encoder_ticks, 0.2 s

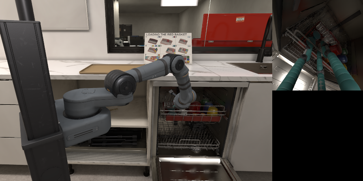R joints 26 -22 71 83 90 52 -74, 763 96 459, 50 65 -57, 35 45 82, 34. Torso joints 594. Base. Camera -114 -624 958, 55 77 -33, 81 -58 0
2345,1795,2860,2998,3077,2645,1208,34,594,0,0,2048

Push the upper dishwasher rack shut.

2349,1794,2858,3003,3078,2647,1202,34,594,0,0,2048
